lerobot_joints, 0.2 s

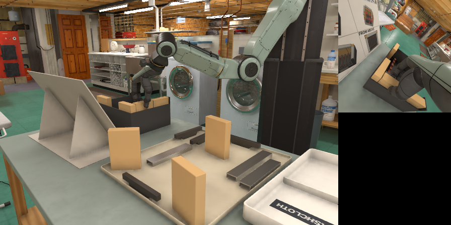R joints 45 29 85 -33 -94 56, 454 -517 125, 1 -1 -100, -33 -94 0, 19, tips 20 37 149, 31 74 150, 8 75 150, -14 52 67. Torso joints 738. Base. Camera 1277 37 370, -85 -45 -28, -46 89 -2
{"j1.pos": 44.9, "j2.pos": 28.7, "j3.pos": 84.8, "j4.pos": -32.9, "j5.pos": -94.1, "j6.pos": 56.3, "grip.pos": 16, "thumb_x.pos": 20.0, "thumb_y.pos": 36.6, "thumb_z.pos": 148.7, "index_x.pos": 30.7, "index_y.pos": 74.4, "index_z.pos": 150.2, "middle_x.pos": 8.3, "middle_y.pos": 74.5, "middle_z.pos": 149.9, "ring_x.pos": -13.7, "ring_y.pos": 52.0, "ring_z.pos": 67.1, "t1.pos": 737.6, "forward.pos": 0.0, "left.pos": 0.0, "turn_left.pos": 0.0}

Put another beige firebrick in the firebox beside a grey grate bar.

{"j1.pos": 44.6, "j2.pos": 28.4, "j3.pos": 84.9, "j4.pos": -33.4, "j5.pos": -93.8, "j6.pos": 56.5, "grip.pos": 3, "thumb_x.pos": 23.9, "thumb_y.pos": 68.7, "thumb_z.pos": 136.7, "index_x.pos": 27.8, "index_y.pos": 57.6, "index_z.pos": 144.1, "middle_x.pos": 7.2, "middle_y.pos": 58.8, "middle_z.pos": 142.8, "ring_x.pos": -13.6, "ring_y.pos": 52.1, "ring_z.pos": 67.2, "t1.pos": 737.8, "forward.pos": 0.3, "left.pos": 0.0, "turn_left.pos": 0.0}
